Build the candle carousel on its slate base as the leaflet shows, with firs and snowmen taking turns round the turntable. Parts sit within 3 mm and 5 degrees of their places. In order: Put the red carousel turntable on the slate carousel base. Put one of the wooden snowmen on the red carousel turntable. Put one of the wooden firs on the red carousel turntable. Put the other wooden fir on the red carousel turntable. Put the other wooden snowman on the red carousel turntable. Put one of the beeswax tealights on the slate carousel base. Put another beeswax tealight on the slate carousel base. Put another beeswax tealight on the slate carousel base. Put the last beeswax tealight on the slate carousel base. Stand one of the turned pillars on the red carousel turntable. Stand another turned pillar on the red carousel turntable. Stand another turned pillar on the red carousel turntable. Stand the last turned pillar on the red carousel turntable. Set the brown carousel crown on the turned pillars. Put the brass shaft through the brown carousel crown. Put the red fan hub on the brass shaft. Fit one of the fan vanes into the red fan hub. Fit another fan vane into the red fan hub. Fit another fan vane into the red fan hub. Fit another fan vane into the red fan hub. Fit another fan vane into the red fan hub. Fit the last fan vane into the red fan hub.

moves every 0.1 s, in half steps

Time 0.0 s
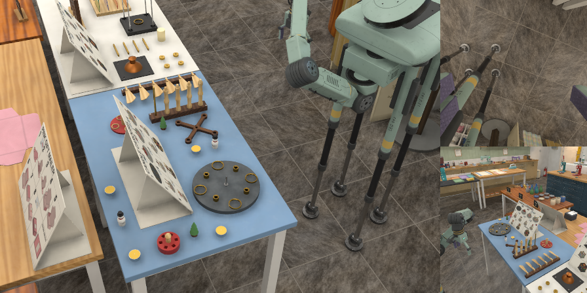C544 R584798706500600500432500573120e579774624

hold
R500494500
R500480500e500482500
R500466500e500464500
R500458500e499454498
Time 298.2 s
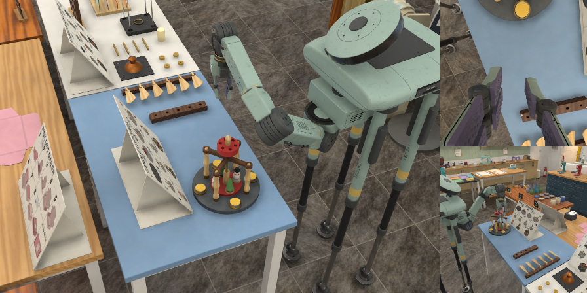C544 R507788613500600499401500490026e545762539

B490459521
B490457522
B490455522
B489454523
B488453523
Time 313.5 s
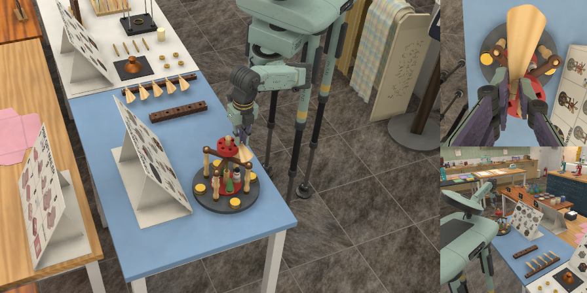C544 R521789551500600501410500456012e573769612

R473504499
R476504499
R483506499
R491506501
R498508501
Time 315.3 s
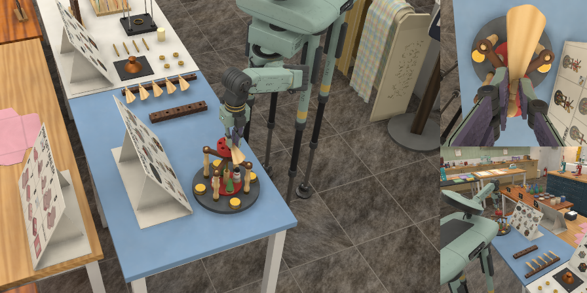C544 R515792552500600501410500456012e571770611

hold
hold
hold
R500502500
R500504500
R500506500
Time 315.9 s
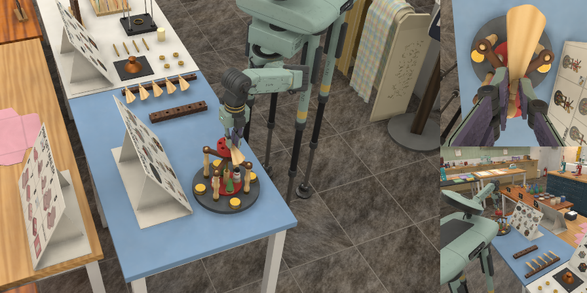C544 R514792552500600501410500456012e571770611

R500506500
R501506502
R501506502
R500506500
R500508500
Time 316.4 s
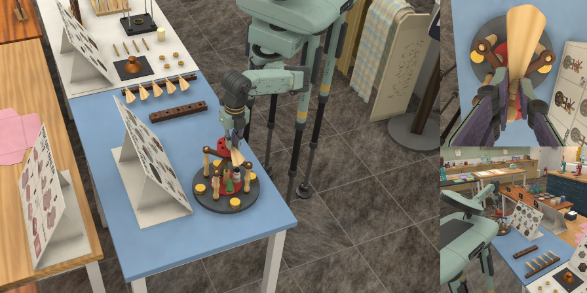C544 R514794552499600501410500456012e572771610

R500508500
R500508500
R500506500
R502508499
R502506499
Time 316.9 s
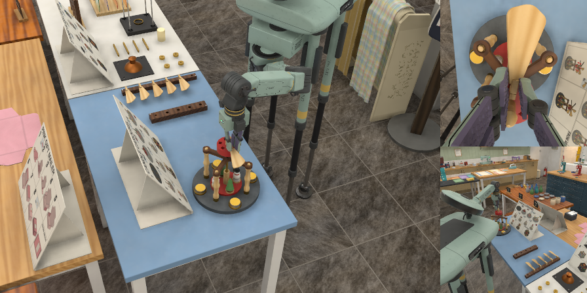C544 R515796552500600501410500456012e573772610

R500504500
R498504501
hold
R499502498
R499502498
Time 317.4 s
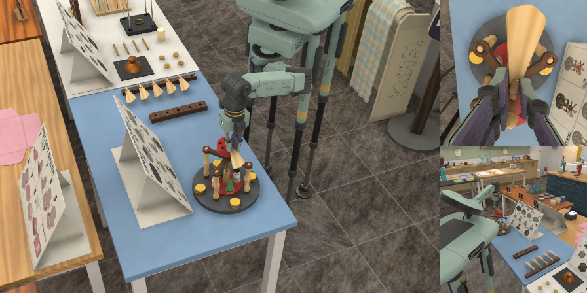C544 R514797552499600501410500456012e573772610

R500504500
R500504500500498500500
R500500500500500500500
hold
hold
hold
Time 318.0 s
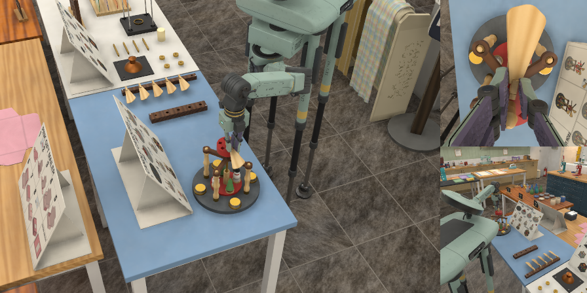C544 R514797552500600501410500456012e573772610

hold
hold
R500500500500498500514
R500500500500498500509
hold
hold
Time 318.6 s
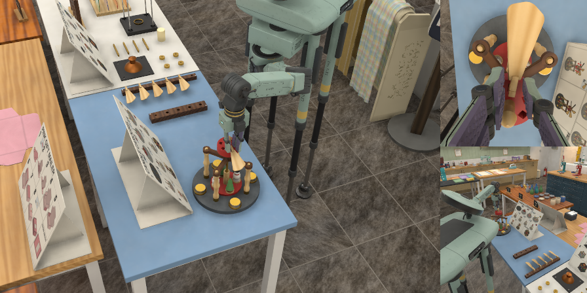C544 R514797552500600501411500455021e573772610

hold
R500496500
R500490500
R500482500
R502478499
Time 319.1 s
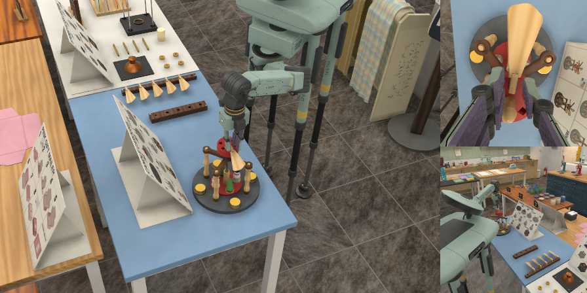C544 R514794552499600501411500455021e572771610

R502474499
R500474500
R498476501
R500478500
R503482501e488484508
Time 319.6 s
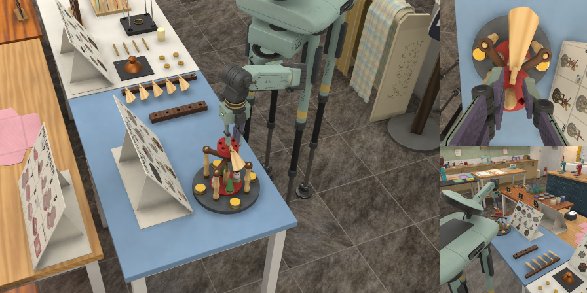C544 R515788552499600501411500455021e569769611

R501488502e491484508
Re494490506
R500498500
hold
hold
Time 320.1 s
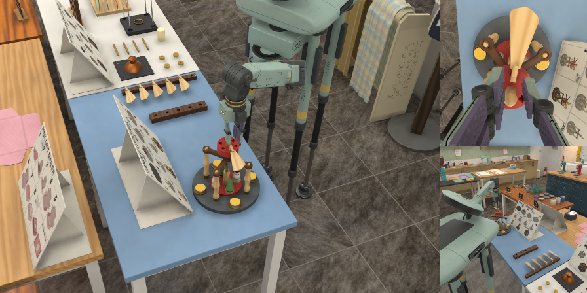C544 R515787552499600501411500455021e568767613

R495500515
R493500530
R492498546
R489496557
R486498564
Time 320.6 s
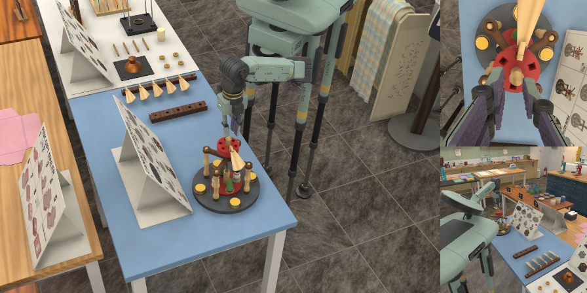C544 R513786562500600500411500455021e573765615

R485498569503500501505e533496510
R482500576e530500507
R478502583e527500509
R473504591502500499497e523498509
R471504595500498500500e517496508
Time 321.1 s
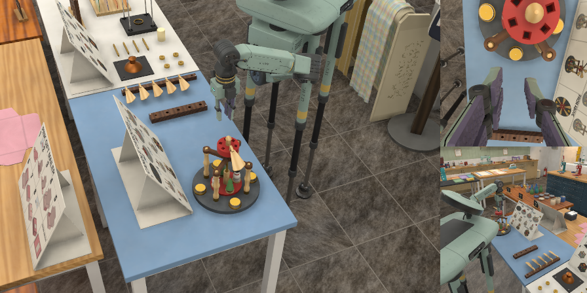C544 R507787583500600501411500455023e581764618

R470506598e512498507
R470508601e506498506
R469506599503498501500e498498501
R467506604e492496498
R470506601e487498494
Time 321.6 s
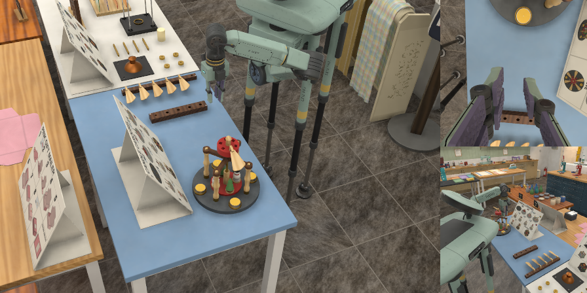C544 R499789610500600500411500454023e583763619

R469506596502498499500e481500493
R469506596e472500490
R466506598e465500490
R466506598503498501500e458500487
R466508598e450502485
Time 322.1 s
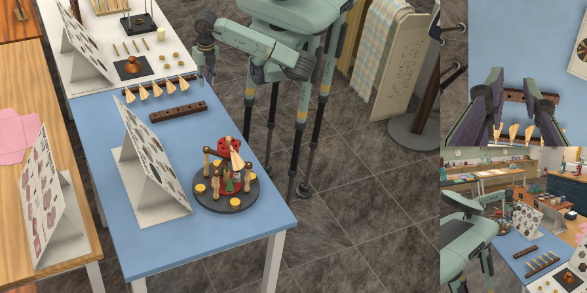C544 R492790635500600500412500452023e575762617

R464508599e440502484
R464506599500498500500e429502486
R466506598e424502490
R468506602e419502493
R470506601e414502496
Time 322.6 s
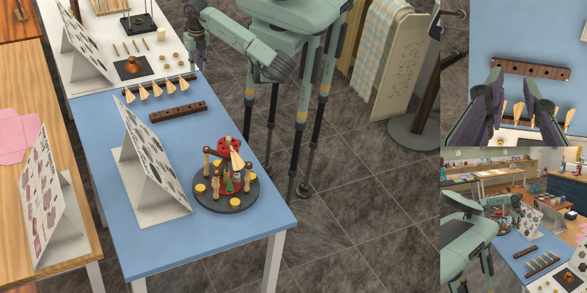C544 R484792658500600500413500451023e556762615

R469508596503498501500e410504501
R470516593e410504508
R472524589e412508512
R474534586e402526506
R475544576501498502500e394550502
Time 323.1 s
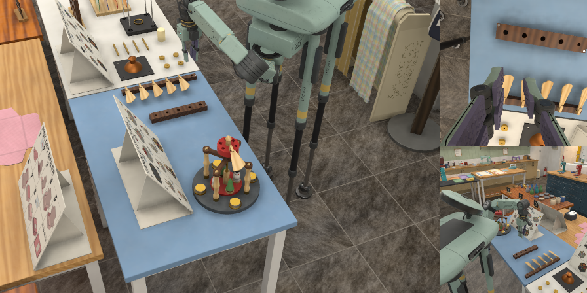C544 R477797683501600500413501450023e532764617

R476556570504498502500e392562503
R478560569e417544511
R478562569504498502500e435524521
R479560566e431532523
R477562565e431534526
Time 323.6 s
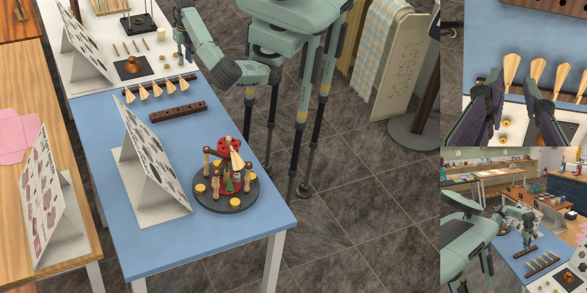C544 R470814703499600502414501448023e510774621

R477564565504500502500
R481562562504498502500e449522528
R484560556e442542528
R483560547e447544525
R485554536e465530520
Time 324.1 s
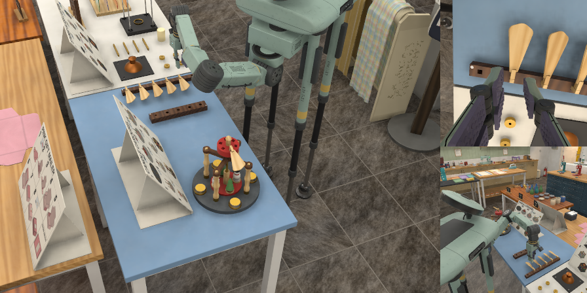C544 R465830717499600503415501448023e494783629

R489544526e478518514
R491538520e484514508
R496532512
R499526506
R501518502
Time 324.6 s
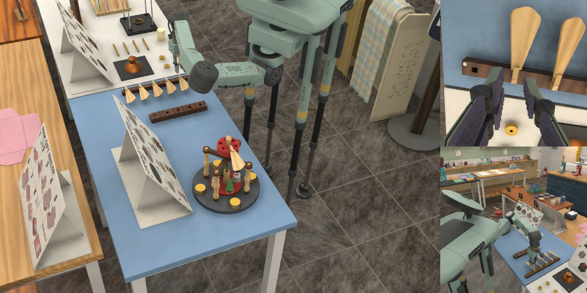C544 R464839721499600504415501448023e490786632

R500514500
hold
hold
hold
R500504500
R500510500501500502500
